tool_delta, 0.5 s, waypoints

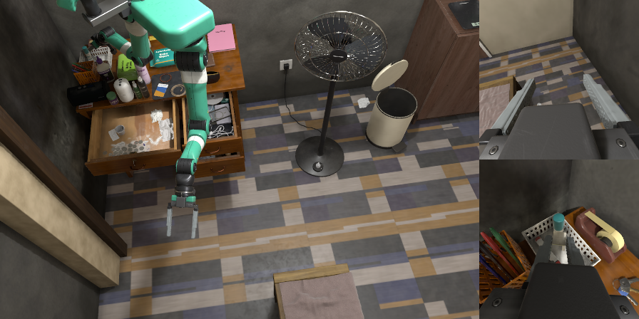R -899 1421 1633, -66 65 38, 54 5 84, 23. L -310 1336 526, -10 48 -87, -99 0 11, 80. Base. Camera 2308, -6 85 53, 100 7 0

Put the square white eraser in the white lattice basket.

R434533569496471485490 L500500500500500500500 B500500500
